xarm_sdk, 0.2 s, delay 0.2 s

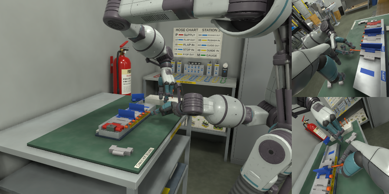R 462 170 55, 75 52 -40, 46 -85 -24, 1, tips 21 43 153, 24 74 155, 8 55 79. L 529 59 101, 10 8 -99, 96 -26 8, 20, tips 21 -30 153, 22 -87 155, 9 -54 93. Base. Camera -385 861 424, 77 -58 -25, -59 -80 2
right.set_servo_cartesian([462.3, 170.2, 55.4, -148.9, -62.0, 0.4])
right.set_gripper_position(5)
right.move_thumb(21.1, 43.1, 152.6)
right.move_index(24.1, 73.6, 154.6)
right.move_middle(8.5, 54.8, 79.0)
left.set_servo_cartesian([528.8, 58.7, 101.3, 175.6, -6.1, 75.5])
left.set_gripper_position(146)
left.move_thumb(21.3, -29.8, 153.4)
left.move_index(22.3, -87.0, 154.7)
left.move_middle(8.8, -54.3, 92.7)
base.move(0.0, 0.0, 0.0)

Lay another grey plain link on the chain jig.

right.set_servo_cartesian([441.2, 157.9, 55.0, -148.9, -62.0, 0.5])
right.set_gripper_position(77)
right.move_thumb(21.1, 36.1, 152.6)
right.move_index(23.0, 80.8, 154.5)
right.move_middle(8.5, 54.1, 86.0)
left.set_servo_cartesian([528.1, 36.5, 95.1, 178.0, -3.6, 58.3])
left.move_thumb(21.5, -29.5, 153.4)
left.move_index(22.0, -87.0, 154.7)
left.move_middle(8.8, -54.3, 92.3)
base.move(0.1, 0.1, 0.0)
